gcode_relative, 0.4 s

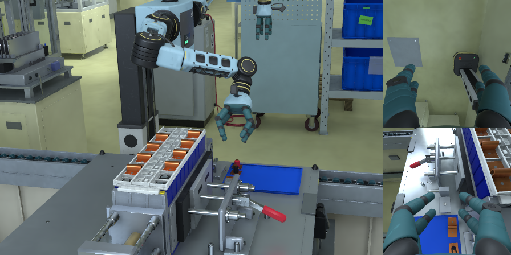R 393 -537 187, -3 -67 -74, -100 4 0, 43, tips 18 -30 131, 19 29 131, -19 30 131, -19 -30 131. L 370 342 338, 0 0 -100, 0 -100 0, 112, tips 19 66 131, 19 -66 131, -19 -66 131, -19 66 131. Base. Camera 666 -2009 734, -25 91 -33, 97 25 -3

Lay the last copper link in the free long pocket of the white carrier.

T1 G91 G1 X-10.6 Y34.4 Z-72.9 A-3.5 B-0.1 C-0.3 S43.3
T2 G91 G1 X-0.1 Y0.3 Z-0.1
